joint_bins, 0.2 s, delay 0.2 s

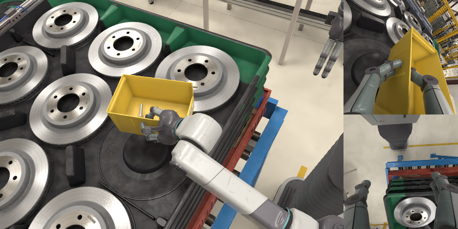R joints 148 7 -86 70 145 -115 -11, 338 42 1674, 0 0 -100, 0 100 0, 126, tips 0 -75 146, 12 74 147, -12 74 147. L joints -40 127 57 58 -68 55 -48, 706 474 1620, 84 -4 -55, 35 -73 59, 1, tips 0 7 144, 12 -5 145, -12 -19 146. Torso joints 468. Camera 341 739 2317, 38 -39 -84, -83 -54 -12

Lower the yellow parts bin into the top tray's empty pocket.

128 127 128 126 128 127 128 255 128 128 128 128 128 128 128 128 128 125 120 130 128 121 126 128 0 128 128 128 128 128 128 128 128 128 126
